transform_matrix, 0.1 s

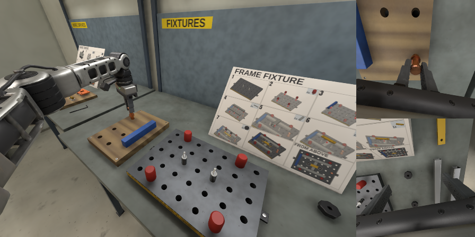R 432 -340 216, 0 0 -100, -20 -98 0, 110. L 568 417 82, 0 0 -100, 50 87 0, 21. Base. Head 19 34. Camera 124 29 398, 78 27 -56, 32 -95 0
right matrix: 0.980 -0.200 0.002 0.432 -0.200 -0.980 0.001 -0.340 0.002 -0.001 -1.000 0.216; gripper: 0.110
left matrix: -0.866 0.500 -0.003 0.568 0.500 0.866 0.002 0.417 0.004 0.000 -1.000 0.082; gripper: 0.021
base: 0.000 0.000 0.000
head: 0.330 0.596

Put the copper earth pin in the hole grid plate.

right matrix: 0.980 -0.200 0.003 0.432 -0.200 -0.980 0.001 -0.340 0.002 -0.001 -1.000 0.216
left matrix: -0.870 0.493 -0.004 0.563 0.493 0.870 0.002 0.404 0.004 0.000 -1.000 0.118; gripper: 0.010
